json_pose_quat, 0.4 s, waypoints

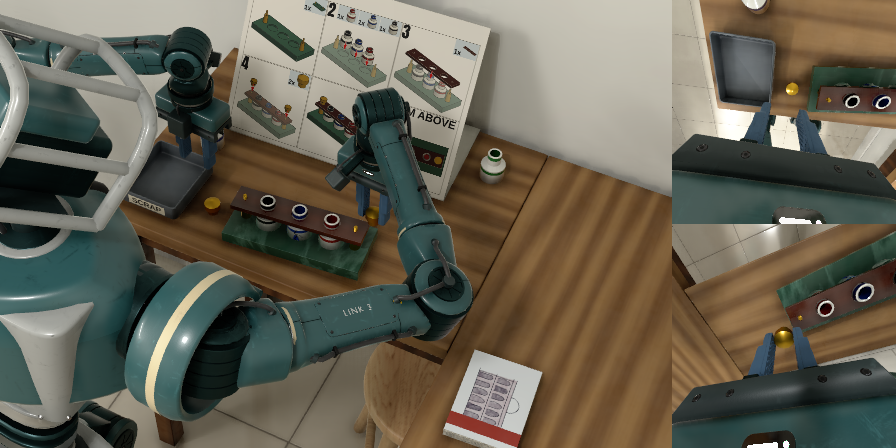R 515 -186 118, -1 -1 -100, -1 100 -1, 26. L 457 107 132, 0 0 -100, 0 -100 0, 37. Base. Camera -505 -719 1412, 56 33 -76, 53 -85 2
{"right": {"position": [0.515, -0.186, 0.118], "rotation": [0.004, 0.004, -1.000, 0.007], "gripper": 0.026}, "left": {"position": [0.457, 0.107, 0.132], "rotation": [0.002, -1.000, -0.001, 0.002], "gripper": 0.037}, "base": [0.000, 0.000, 0.000]}

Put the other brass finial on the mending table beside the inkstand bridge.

{"right": {"position": [0.523, -0.222, 0.115], "rotation": [0.002, -0.186, -0.983, 0.006], "gripper": 0.023}}
